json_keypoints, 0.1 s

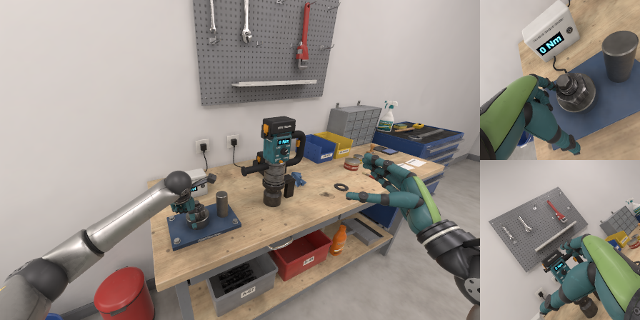R 557 -114 375, 38 92 4, 84 -37 40, 96, tips 15 -12 123, 21 106 124, 4 106 125, -13 107 122, -28 104 102. L 604 368 91, -1 -13 -99, -72 -69 9, 72, tips 15 12 123, 16 -105 123, 6 -43 74, -10 -40 66, -21 -39 60. Camera 137 28 584, 86 27 -43, 30 -95 0
{"right": {"points": [511.1, -224.3, 370.7, 508.5, -92.4, 351.7, 605.9, -134.8, 398.3], "thumb": [14.9, -11.9, 123.1], "index": [21.1, 105.6, 124.2], "middle": [3.9, 106.2, 125.3], "ring": [-12.6, 106.7, 121.6], "little": [-28.2, 104.4, 102.2]}, "left": {"points": [605.3, 383.5, 209.5, 571.4, 336.6, 94.9, 637.1, 399.9, 86.2], "thumb": [15.2, 12.2, 123.0], "index": [15.5, -105.3, 123.3], "middle": [6.3, -43.4, 74.2], "ring": [-9.8, -40.1, 66.0], "little": [-21.2, -39.1, 59.9]}}

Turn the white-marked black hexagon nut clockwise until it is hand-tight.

{"right": {"points": [511.2, -224.7, 370.6, 508.5, -92.8, 351.7, 606.0, -135.2, 398.2]}, "left": {"points": [623.9, 390.4, 228.9, 591.0, 344.4, 114.0, 655.5, 405.6, 105.7], "thumb": [15.1, 12.5, 122.6], "index": [17.7, -100.3, 125.3], "middle": [6.3, -43.4, 73.5], "little": [-21.6, -39.7, 59.3]}}
